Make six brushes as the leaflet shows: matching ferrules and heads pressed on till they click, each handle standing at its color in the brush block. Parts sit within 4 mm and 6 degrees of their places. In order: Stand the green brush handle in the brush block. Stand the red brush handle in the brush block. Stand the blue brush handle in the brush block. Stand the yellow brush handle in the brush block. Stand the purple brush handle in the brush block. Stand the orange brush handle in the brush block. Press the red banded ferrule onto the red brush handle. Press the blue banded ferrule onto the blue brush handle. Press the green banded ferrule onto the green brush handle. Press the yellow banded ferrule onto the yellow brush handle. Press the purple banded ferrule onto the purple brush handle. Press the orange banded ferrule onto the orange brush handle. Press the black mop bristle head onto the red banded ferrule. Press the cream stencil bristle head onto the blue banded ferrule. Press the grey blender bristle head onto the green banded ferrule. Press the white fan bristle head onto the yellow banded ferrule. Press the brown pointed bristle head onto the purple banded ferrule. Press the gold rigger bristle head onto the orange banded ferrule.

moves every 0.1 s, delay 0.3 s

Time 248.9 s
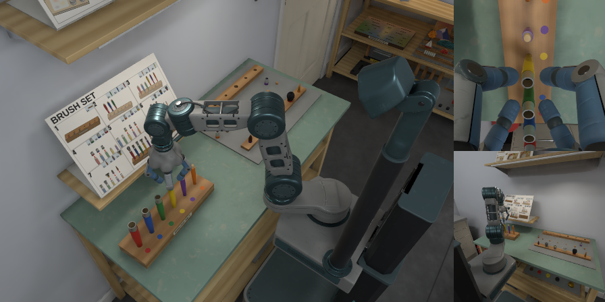C550 R455743432499600500517500401042t500469657i531500657m500530658r469500657e528668426

R537497526500511501500
R536498526500511501500
R534499528500512501500e528500498
R531501530500512501500
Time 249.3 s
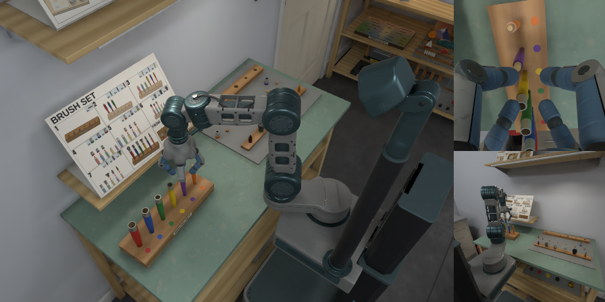C550 R468742441497600500504501400042t500469657i531500657m500530658r469500657e542666428

R528502532500512501500
R527504535501512501500
R526505536501512501500
R524505536501512501500
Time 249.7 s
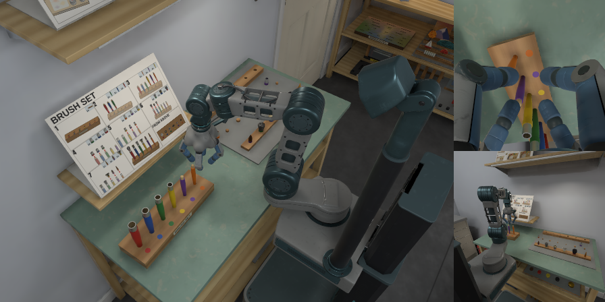C550 R482742453495600501486500401042t500469657i531500657m500530658r469500657e553667428

R523505537501512501500
R523505537502512501500
R523505537502512502500e502501502
R524506537501513502500
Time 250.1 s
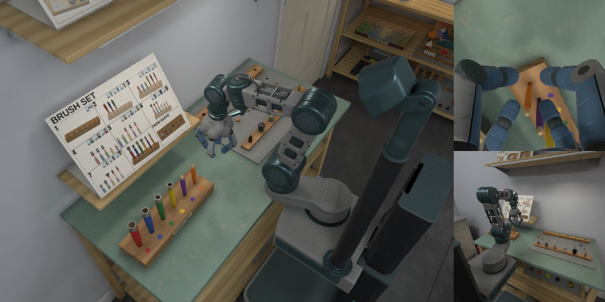C550 R492744468493600503469500405042t500469657i531500657m500530658r469500657e557667429

R523507537501513501500
R523506537501512501500
R524504537502512502500
R525504538502512502500
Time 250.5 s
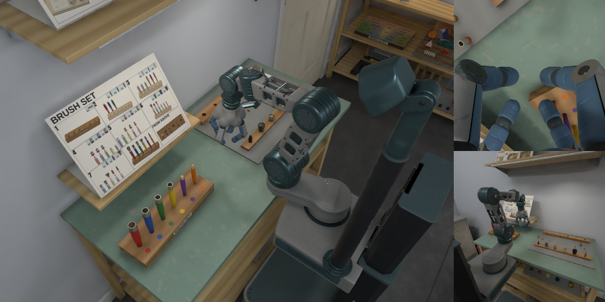C550 R502747485491599505452500413042t500469657i531500657m500530658r469500657e558668432

R524505538501512502500
R523507538501512502500
R521507538502512501500
R519507539502511501500
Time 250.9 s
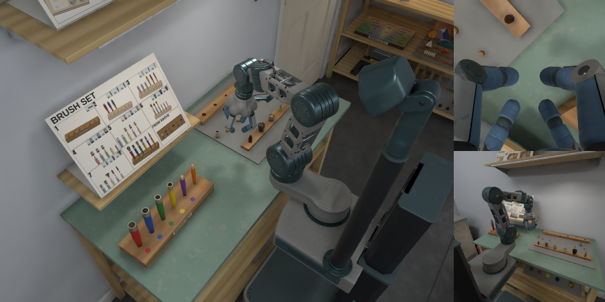C550 R512749501490599509437500422042t500469657i531500657m500530658r469500657e557667438

R516506540502509501500
R514506542502508501500
R513506542502507501500
R512506542502507500500
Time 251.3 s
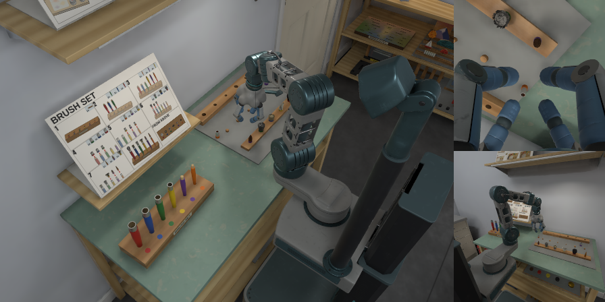C550 R521752518489599512425500434042t500469657i531500657m500530658r469500657e556666449

R512506542502507500500
R511507542502507501500
R511507543502507501500
R511506543502507501500
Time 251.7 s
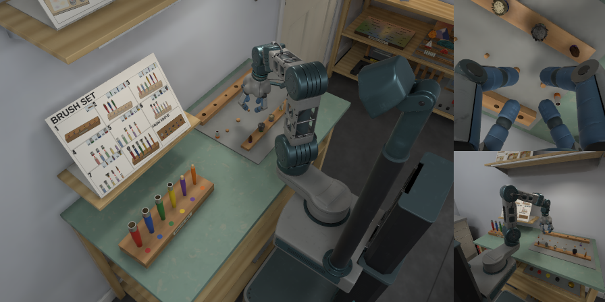C550 R526755536490598515418500442042t500469657i531500657m500530658r469500657e555667464

R511506542502507501500
R512507541502507501500
R512507542502507501500
R512507543502507501500
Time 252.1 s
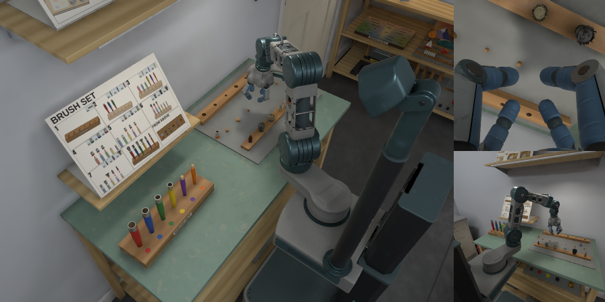C550 R531757555491598517413500451042t500469657i531500657m500530658r469500657e555670479

R512508543502507501500
R512508542502507501500
R512507541502508501500
R512506541502508500500
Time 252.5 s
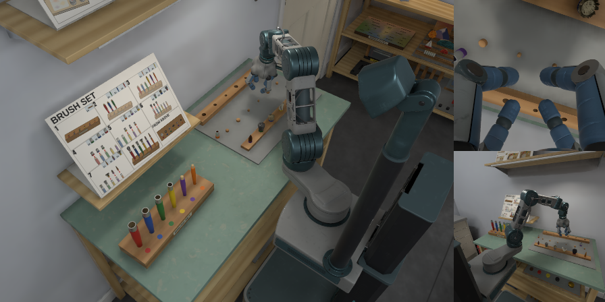C550 R536761573492598520408500461042t500469657i531500657m500530658r469500657e556677494

R512507542502507500500
R513508542503507501500
R512508539503506501500
R510509533502505501500
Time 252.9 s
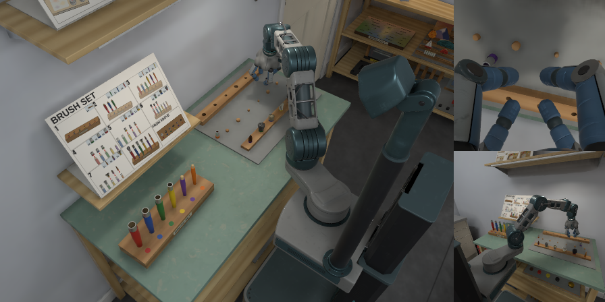C550 R541764591494597522404500471042t500469657i531500657m500530658r469500657e558688509

R507511525
R505513518
R503510511
R502506506
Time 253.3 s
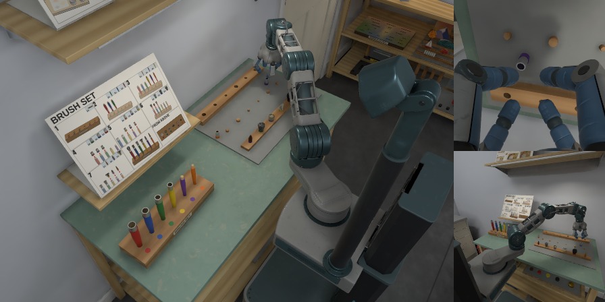C550 R546768606494597525402500479042t500469657i531500657m500530658r469500657e561702520

R501503503
hold
hold
hold
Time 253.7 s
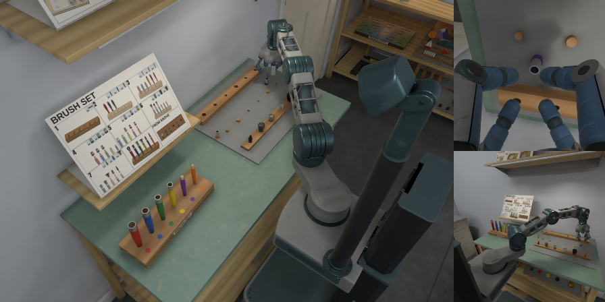C550 R547771610494597525402500479042t500469657i531500657m500530658r469500657e563707523

R500501500
R500503500
R501507499
R501511499
R501515499
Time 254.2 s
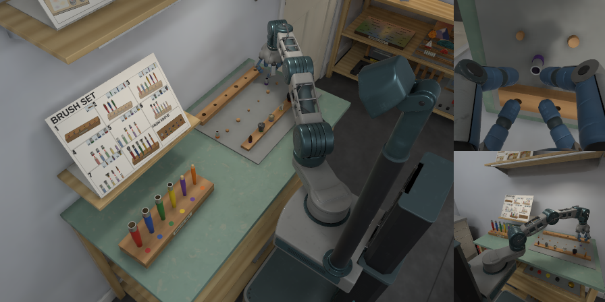C550 R547772611494597525402500479042t500469657i531500657m500530658r469500657e562707523

R500518499
R500518499
R501517500
R501515500
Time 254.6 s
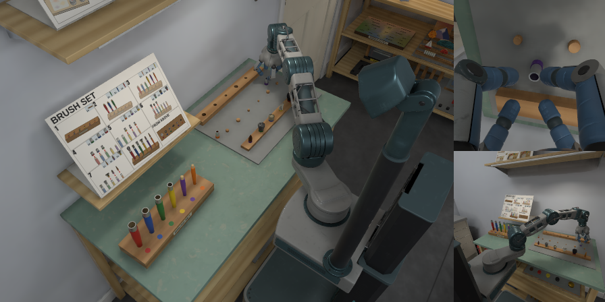C550 R547777610494597525402500479042t500469657i531500657m500530658r469500657e562707523

R501512500
R500507500
R500504499
R500502499
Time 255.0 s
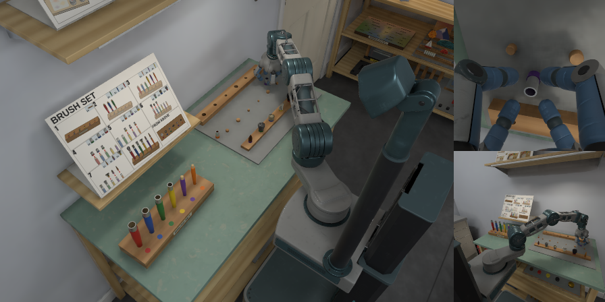C550 R548784610494597525402499479042t500469657i531500657m500530658r469500657e562709524

hold
hold
Rt500511500i488500500m500488500r512500500
R500500500
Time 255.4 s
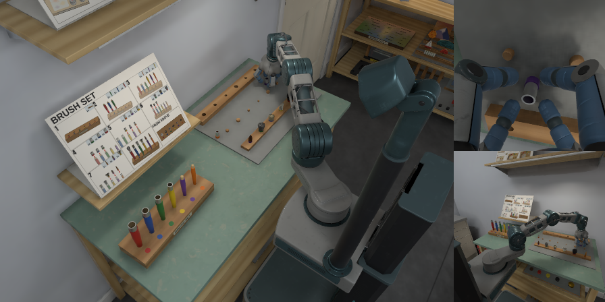C550 R548786610494597525402500479042t500469657i531500657m500530658r469500657e562709524

Rt500512500i488500500m500487500r512500500
Rt500502499i496500498m500496498r504500498
Rt500510496i485500493m500485493r515500493
Rt500502499i496500498m500496498r504500498
Rt500510496i484500493m500484493r516500493
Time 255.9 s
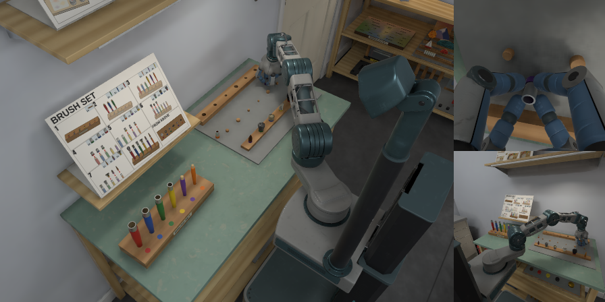C550 R548786610494597525402500479017t500482657i519500657m500518658r481500657e562709524

Rt500517490i473500483m500473483r527500483
Rt500522487i468500478m500468478r532500478
Rt500521487
Rt500520488m500469478
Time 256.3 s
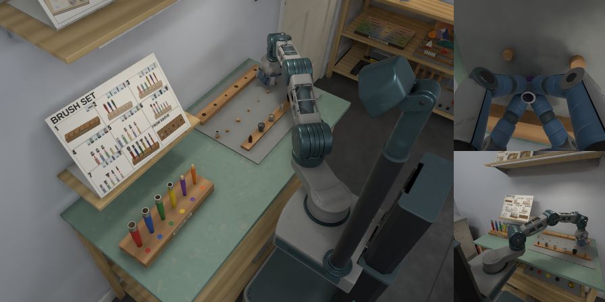C550 R548786610494597525402500479011t500484656i515500656m500514656r485500656e562709524

hold
Ri469500478
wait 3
R500499500
R500497499
R500493498
R500490497
R500487497
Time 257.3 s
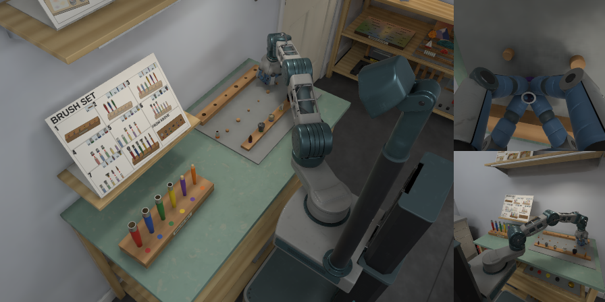C550 R548786610494597525402500479010t500485655i515500656m500514656r486500656e562708523

R500487497
R500488497
R500490497
R500493499
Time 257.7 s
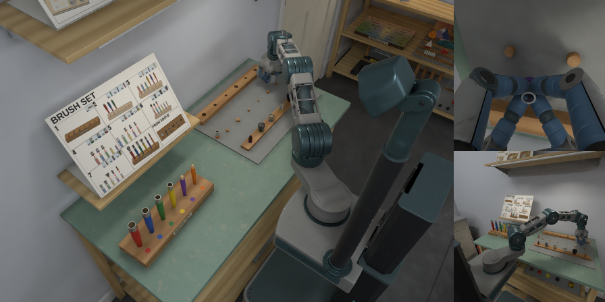C550 R548781609494596526402500479010t500485655i515500656m500514656r486500656e562705522

R501496500
R501498500
hold
hold
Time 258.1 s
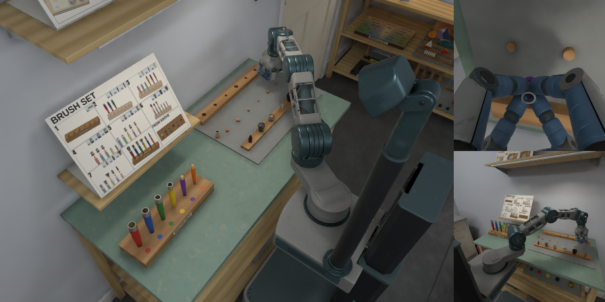C550 R548778608494597525402500479010t500485655i515500656m500514656r486500656e562703521

hold
R500497500
R499493498
R497490491500499500500
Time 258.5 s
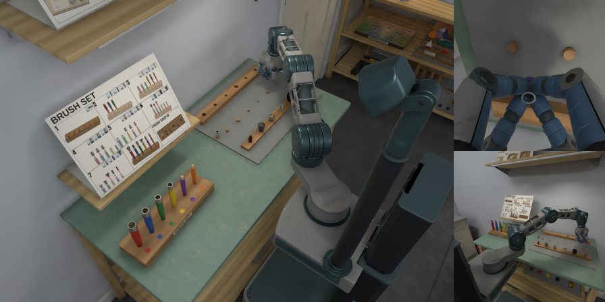C550 R548777608494597525402500479010t500485655i515500656m500514656r486500656e562703521

R494489482499497499500
R491488471499495499500
R488488462499494499500e489468470
R488489457498493499500
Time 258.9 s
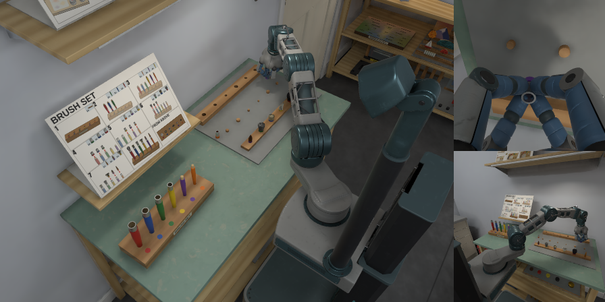C550 R547774604494597525403500477010t500485655i515500656m500514656r486500656e561698518

R486489457498492499500
R488489459497493499500
R488488458497493499500
R487488458498493499500
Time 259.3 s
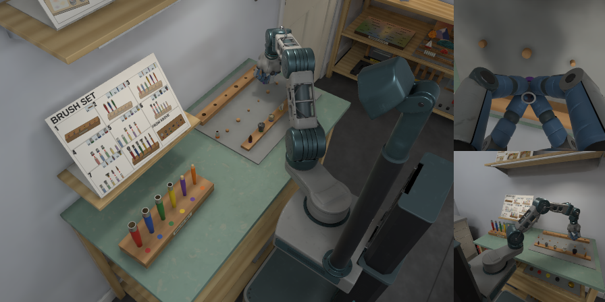C550 R541769587493597523405501468010t500485655i515500656m500514656r486500656e557685504

R487489458498493499500
R488490458497492499500
R488490458497492499500
R488489457497493499500
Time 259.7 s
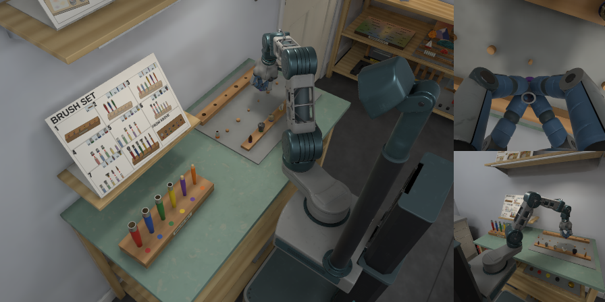C550 R536764569492598520409501458010t500485655i514500656m500514656r486500656e555675490

R487489456498493499500
R487489457498493499500
R488488458497493499500
R488488459497492499500e497493466
